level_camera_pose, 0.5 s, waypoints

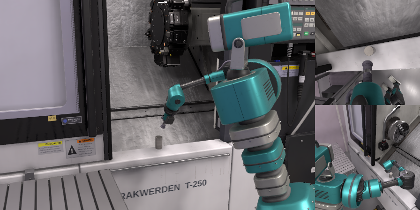R 29 521 1529, -32 88 35, 91 18 38, 40. Camera 641, 0 26 97, 100 -1 0
R507630632468588535591518538040

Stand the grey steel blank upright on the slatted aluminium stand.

R506634634475593528593515535040
